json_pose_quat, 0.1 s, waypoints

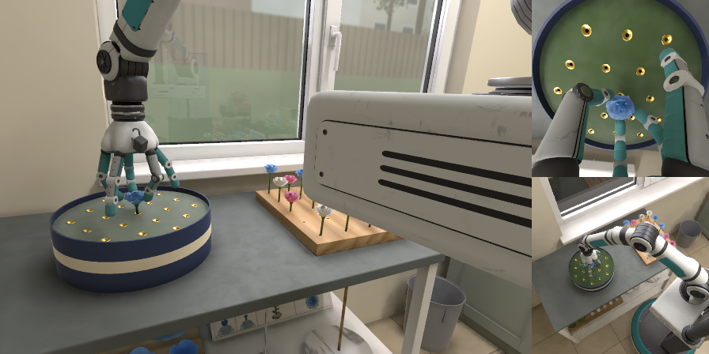R 645 210 131, 0 0 -100, 86 51 0, 44, tips 0 -29 147, 89 -29 145, 18 24 147, -18 25 146, -90 -29 145. Base. Camera 8 370 347, 76 -59 -28, -61 -79 3
{"arm": {"position": [0.645, 0.210, 0.131], "rotation": [0.000, -0.495, -0.869, 0.003], "gripper": 0.044, "thumb": [0.000, -0.029, 0.147], "index": [0.089, -0.029, 0.145], "middle": [0.018, 0.024, 0.147], "ring": [-0.018, 0.025, 0.146], "little": [-0.090, -0.029, 0.145]}, "base": [0.000, 0.000, 0.000]}

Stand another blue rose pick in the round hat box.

{"arm": {"gripper": 0.057, "thumb": [0.000, -0.037, 0.147], "index": [0.104, -0.034, 0.136], "middle": [0.021, 0.030, 0.147], "ring": [-0.021, 0.029, 0.146], "little": [-0.103, -0.033, 0.137]}}
